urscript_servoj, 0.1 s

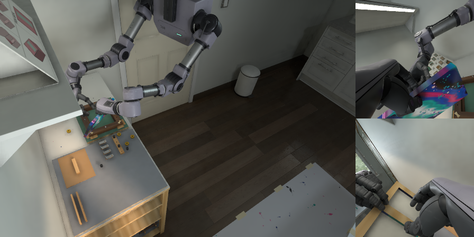R joints 42 0 59 62 -72 3, 664 -50 292, -24 85 -46, 96 26 -1, 32, tips 15 23 125, 23 70 126, 5 70 125, -11 40 66, -27 38 59. L joints 41 -4 73 58 -85 -61, 643 32 324, 14 -48 -87, -24 83 -50, 7, tips 15 -35 124, 21 -57 125, 5 -56 124, -12 -43 56, -28 -40 50. Torso joints 709. Base. Camera 1053 759 1142, -57 -38 -73, -62 78 8
servoj([0.7272, -0.0020, 1.0356, 1.0860, -1.2517, 0.0579]) # right
rq_move(170) # right
set_thumb([0.015, 0.023, 0.125]) # right
set_index([0.023, 0.070, 0.126]) # right
set_middle([0.005, 0.070, 0.125]) # right
set_ring([-0.011, 0.040, 0.066]) # right
set_little([-0.027, 0.038, 0.059]) # right
servoj([0.7189, -0.0783, 1.2714, 1.0125, -1.4795, -1.0689]) # left
rq_move(238) # left
set_thumb([0.015, -0.035, 0.124]) # left
set_index([0.021, -0.057, 0.125]) # left
set_middle([0.005, -0.056, 0.124]) # left
set_ring([-0.012, -0.043, 0.056]) # left
set_little([-0.028, -0.040, 0.050]) # left
set_torso([0.709])
set_base([0.000, 0.000, 0.0000])

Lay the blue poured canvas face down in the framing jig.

servoj([0.7299, -0.0073, 1.0273, 1.0832, -1.2464, 0.0535]) # right
set_middle([0.005, 0.071, 0.125]) # right
set_ring([-0.011, 0.040, 0.067]) # right
servoj([0.7192, -0.0776, 1.2720, 1.0137, -1.4796, -1.0686]) # left
rq_move(255) # left
set_thumb([0.019, -0.066, 0.109]) # left
set_index([0.020, -0.040, 0.117]) # left
set_middle([0.005, -0.040, 0.115]) # left
set_base([0.000, 0.000, -0.0001])
